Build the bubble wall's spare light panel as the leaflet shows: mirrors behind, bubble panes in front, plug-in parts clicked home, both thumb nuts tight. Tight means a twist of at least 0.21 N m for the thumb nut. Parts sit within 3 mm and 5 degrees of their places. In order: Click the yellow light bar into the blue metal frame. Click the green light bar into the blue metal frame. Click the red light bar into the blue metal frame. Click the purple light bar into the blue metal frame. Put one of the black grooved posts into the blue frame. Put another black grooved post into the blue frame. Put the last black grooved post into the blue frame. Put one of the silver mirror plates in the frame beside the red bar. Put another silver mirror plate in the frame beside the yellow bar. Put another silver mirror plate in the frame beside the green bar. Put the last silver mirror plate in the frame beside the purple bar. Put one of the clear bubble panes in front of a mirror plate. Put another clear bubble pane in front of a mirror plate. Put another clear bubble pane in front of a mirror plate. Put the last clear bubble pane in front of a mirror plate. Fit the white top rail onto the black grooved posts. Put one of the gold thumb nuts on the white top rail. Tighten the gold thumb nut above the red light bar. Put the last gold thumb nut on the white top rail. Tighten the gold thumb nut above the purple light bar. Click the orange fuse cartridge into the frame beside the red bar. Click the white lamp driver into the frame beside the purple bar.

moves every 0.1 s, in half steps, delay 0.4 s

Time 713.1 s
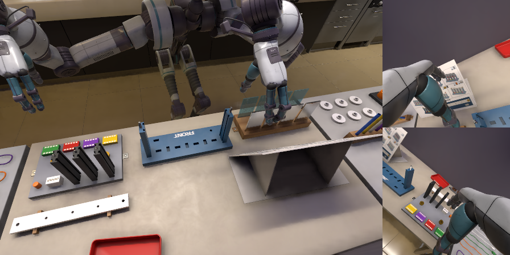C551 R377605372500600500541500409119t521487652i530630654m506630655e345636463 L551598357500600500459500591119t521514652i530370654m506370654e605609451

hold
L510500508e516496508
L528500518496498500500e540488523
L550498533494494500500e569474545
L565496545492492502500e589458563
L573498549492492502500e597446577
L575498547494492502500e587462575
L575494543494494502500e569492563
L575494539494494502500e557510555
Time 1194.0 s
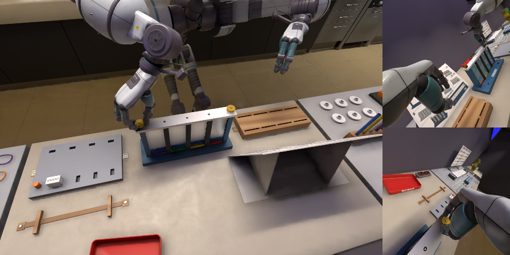C551 R460617353499600498412498453020t521537653i530579655m505575654e395538436 L587605414484589458533545583031t521468653i530417655m506416655e666592552

R502498500502558502500
R502498502500548502500
R502498502500536500500
R500498500502524500500
R500498500502512500500
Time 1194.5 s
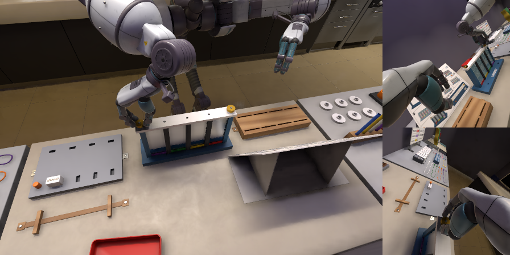C551 R460617353498600500401498513020t521537653i531578655m506576654e411536428 L587605414484589458533545583031t521468653i530417655m506416655e666592552

R500498502500504500500
R500498502500502500500
hold
hold
Rt501508498i499494498m500498499
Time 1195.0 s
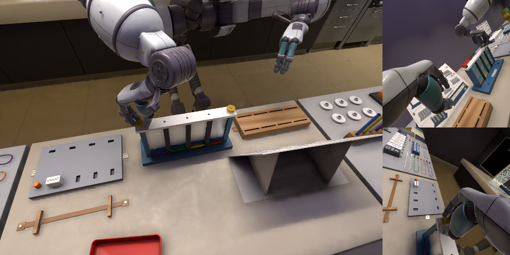C551 R460617353498600501407497538020t521537653i531578655m506576654e417537425 L587605414483589458534545583031t521468653i530417655m506416655e666592552

Rt500499500i500499500m500499500
Ri500501500m500501500
hold
Rt500499500i500501500m500501500
Rm500502500
Rt500495500i500505500m500505500
Rt500493500i499509499m500510500
Rt500493500m500509500
Rt500497500m500506500
Ri500501500
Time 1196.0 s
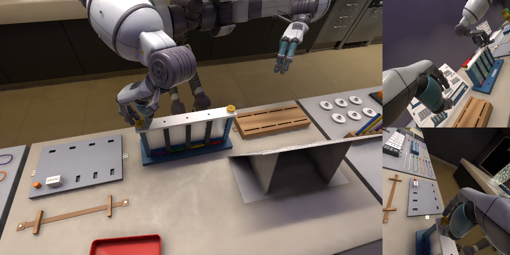C551 R460616353497600501408497538025t521534653i531581655m506578655e417536425 L587605414483589458533545583031t521468653i530417655m506416655e666592553

Ri500499500
R500500498500492500500
R500500496500480500500
R500500498500460500500
R500500500500440500500
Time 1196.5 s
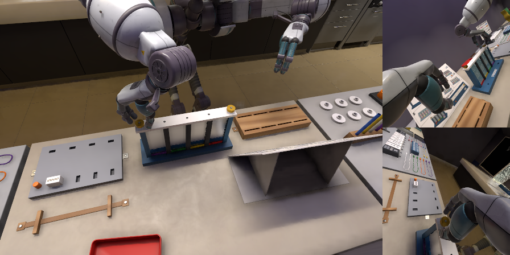C551 R460616353497600501407497538041t521527653i530590655m506588655e417536425 L587605414483589458533545583031t521468653i530417655m506416655e666592552

R502500502498424500500
R502500502498412500500e424506533
R500500502500406500500
R500500502500406498500
R500500504498404498500
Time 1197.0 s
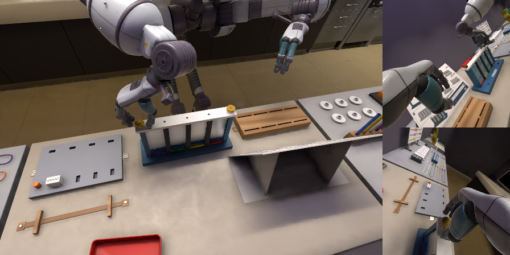C551 R461617352497600500400497495041t522528653i530589654m506588655e410535429 L587605414483589458533545583031t521468653i530417655m506416655e666592553

R500500504498404498500
R498500504498404498500
R498500502498404496500
R500500502500406496500
R498500502500410496500
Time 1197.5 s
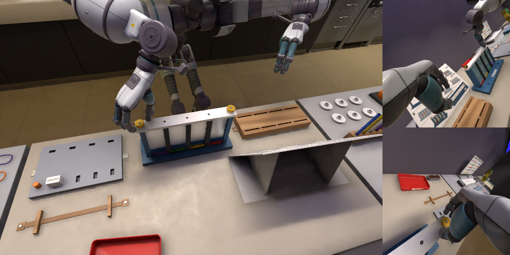C551 R461617352497600499435497424041t522527653i530589654m506588655e389541437 L587605414483589458533545583031t521468653i530417655m506416655e666592553

R498500502498414496500
R498500500498420496500
R498500500500424498500
R498500500502424498500
R500498500502426498500e494538488
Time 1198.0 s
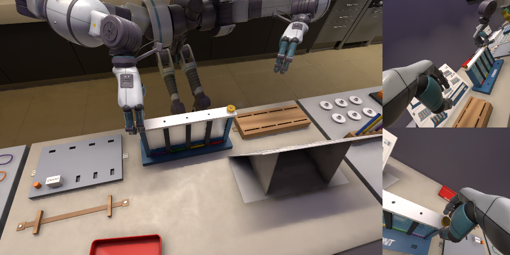C551 R461617353499600498516498401041t522527653i530589654m506588655e363563446 L587605414483589458533545583031t521468653i530417655m506416655e666592553

R498500500502426498500
R498500498502426498500
R500498496502424496500
R502500498502420498500
R500500498502416500500
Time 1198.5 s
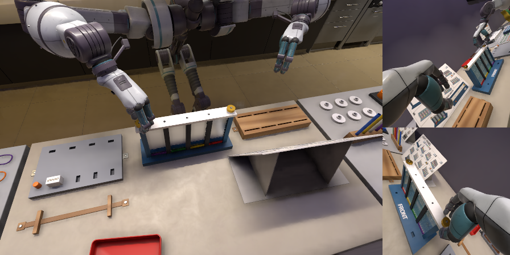C551 R460617354501600498581498442041t522527653i530589654m506588655e357579446 L587605414483589458533545583031t521468653i530417655m506416655e666592553

R500500496502412500500
R500500496502408500500
R500500498504406500500
R502500498504404502500
R504500496502410502500
